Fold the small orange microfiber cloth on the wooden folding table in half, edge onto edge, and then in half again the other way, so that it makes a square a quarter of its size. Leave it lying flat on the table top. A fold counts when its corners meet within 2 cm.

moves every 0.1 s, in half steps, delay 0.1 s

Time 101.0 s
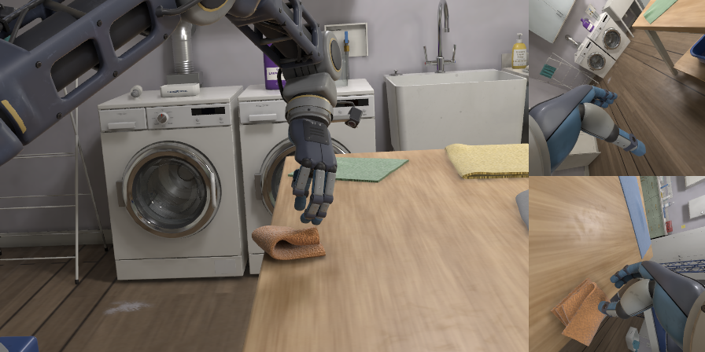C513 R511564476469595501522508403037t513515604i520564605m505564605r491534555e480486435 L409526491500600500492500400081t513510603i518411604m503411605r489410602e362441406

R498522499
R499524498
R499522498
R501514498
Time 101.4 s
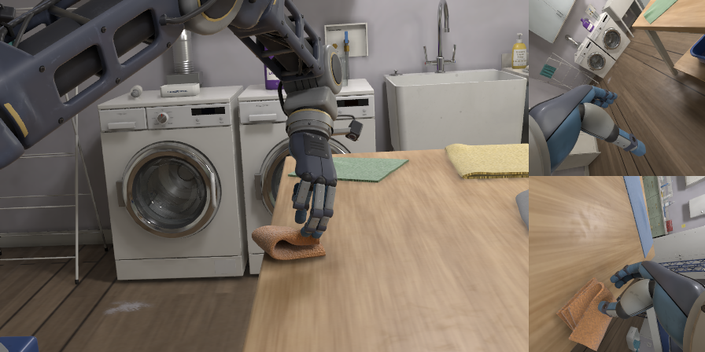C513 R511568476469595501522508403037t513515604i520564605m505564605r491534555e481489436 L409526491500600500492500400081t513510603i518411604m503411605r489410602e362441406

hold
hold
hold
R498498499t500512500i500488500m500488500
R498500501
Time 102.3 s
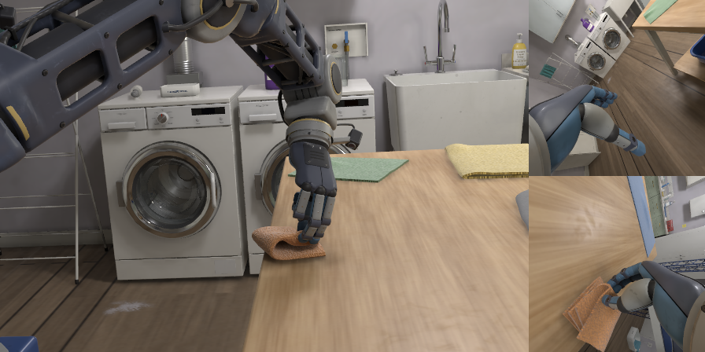C513 R511571477469595501522508403012t513527604i520551605m505552605r491534555e481491437 L409526491500600500492500400081t513510603i518411604m503411605r489410602e362441406

Rt501511497i499494499m500494498
hold
Rm500497499r500500498
Rr500500498
Rt501507498i500496499r500500498
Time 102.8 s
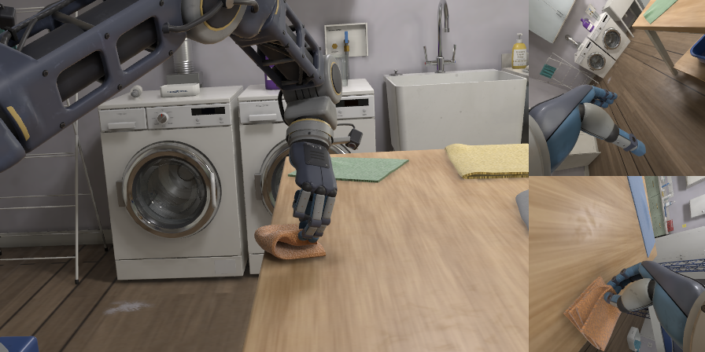C513 R511571477469595501522508403004t513531603i519548605m506548604r491534552e481491437 L409526491500600500492500400081t513510603i518411604m503411605r489410602e362441406

Rm499497499r500500498
Rr500501498
Ri499496499r500501498
Rm500496499r500501498
hold
R503496497501502498500t501508497r500501499
R530496489501508498500r500501499
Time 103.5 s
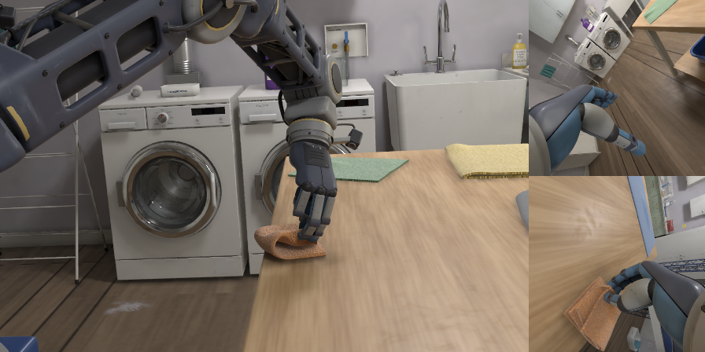C513 R511571477469595501522508403004t513531603i520548605m505547604r491535548e481491437 L409526491500600500492500400081t513510603i518411604m503411605r489410602e362441406

R557496482499512498500i499496499
R565498481499514498500
R559496481499514498500
R553494481499514498500
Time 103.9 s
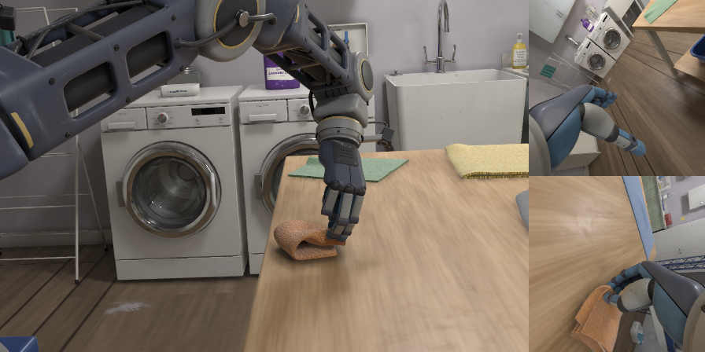C513 R522571474471596503513507401004t513531603i519547605m505547604r491536547e485496436 L409526491500600500492500400081t513510603i518411604m503411605r489410602e362441406

R544492483499514496500t501509497
R535492485499514496500
R528492489499514498500
R519490491499514498500i500496498
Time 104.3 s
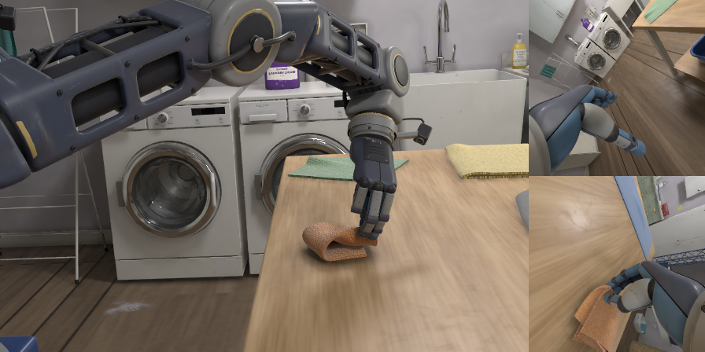C513 R531570471473596505503505400004t512531603i519547605m505547604r491536547e489502435 L409526491500600500492500400081t513510603i518411604m503411605r489410602e362441406

R508488492499514496500
R500484494497510487500
R493482496498504479500
R486478498499500475500
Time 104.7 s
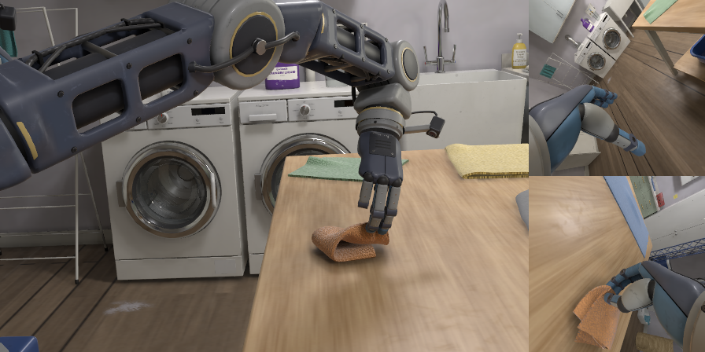C513 R533567470480598505495504400004t512531603i520547604m505547604r491536547e490503435 L409526491500600500492500400081t513510603i518411604m503411605r489410602e362441406

R482478497498500479500
R486484498498500485500
R492490498498500491500
hold
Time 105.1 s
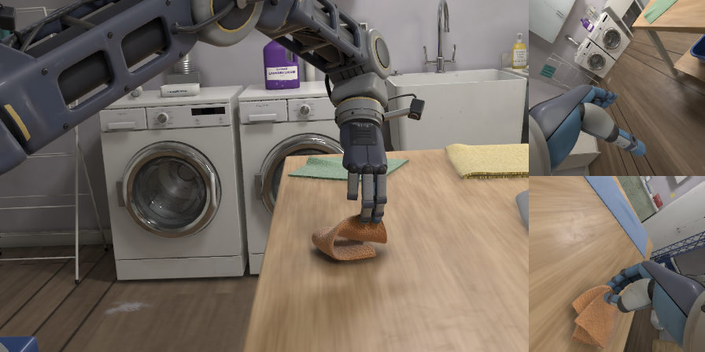C513 R531564470494600504495503400004t512531603i520547604m505547604r491536547e485492434 L409526491500600500492500400081t513510603i518411604m503411605r489410602e362441406

hold
Ri499496499
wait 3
R490490499499498487500e489476495
R480484499499494473500e473450493
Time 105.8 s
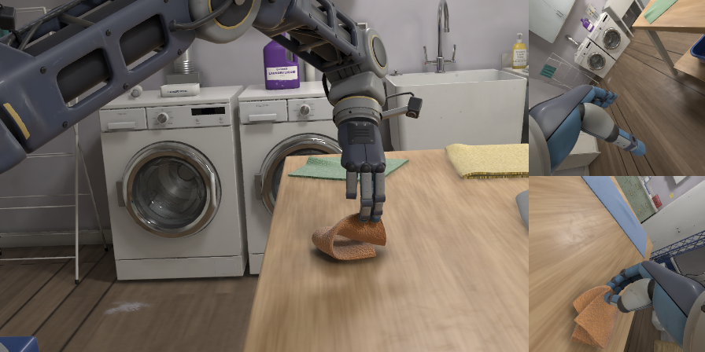C513 R531564470495600503495503400004t512531603i520547605m505547604r491536547e485491434 L409526491500600500492500400081t513510603i518411604m503411605r489410602e362441406

R472480496498490468500
R470484496498490468500
R469486498498492468500
R468492497498492468500
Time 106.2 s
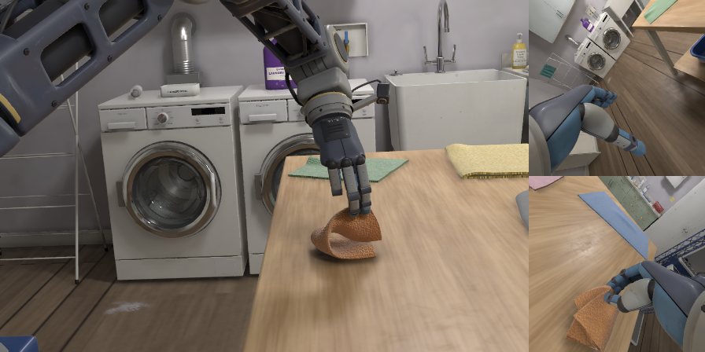C513 R527561470516599502502502400004t512531603i520547605m505547604r491536547e477480433 L409526491500600500492500400081t513510603i518411604m503411605r489410602e362441406

R462496496499496466500
R460498495501498465500
R457498497501500465500
R455500496501500465500
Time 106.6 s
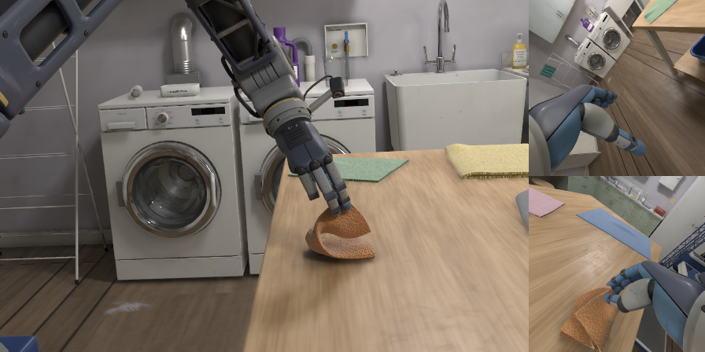C513 R520560469539592503506500400004t512531603i520547605m505547604r491536547e468473434 L409526491500600500492500400081t513510603i518411604m503411605r489410602e362441406

R453500498502500463500
R454502496502500463500
R457504497503500468500
R461510498502500471500
